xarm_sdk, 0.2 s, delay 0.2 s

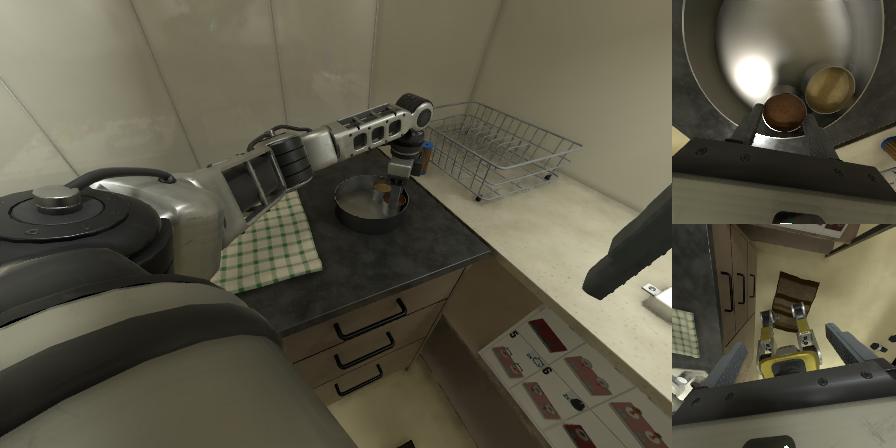R 276 -49 1180, 0 0 -100, 0 -100 0, 110. L 572 327 913, 0 0 -100, 91 41 0, 57. Base. Head 46 43. Camera 98 59 1306, 51 52 -68, 72 -70 0
right.set_servo_cartesian([275.9, -49.5, 1180.3, -180.0, 0.0, 0.0])
right.set_gripper_position(850)
left.set_servo_cartesian([572.2, 327.2, 913.1, 179.8, 0.1, 114.1])
left.set_gripper_position(438)
base.move(0.0, 0.0, 0.0)
head.move(45.8, 43.1)

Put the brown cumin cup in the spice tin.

right.set_servo_cartesian([275.9, -49.4, 1180.3, -180.0, 0.0, 0.0])
left.set_servo_cartesian([572.2, 327.2, 912.1, 179.8, 0.1, 114.1])
left.set_gripper_position(553)
